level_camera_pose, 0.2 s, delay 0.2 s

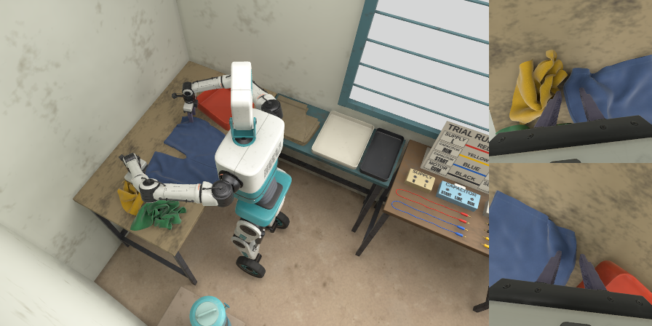R -392 1760 1405, -7 100 4, 18 -3 98, 46. L -637 1760 954, -8 100 5, 47 0 88, 46. Base. Camera 2596, -4 85 52, 100 4 0
R402940601493600504518497598046 L341940488492600505547500588046 B500500500

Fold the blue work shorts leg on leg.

R402945601493600504518497598046 L341945489492600505547500588046
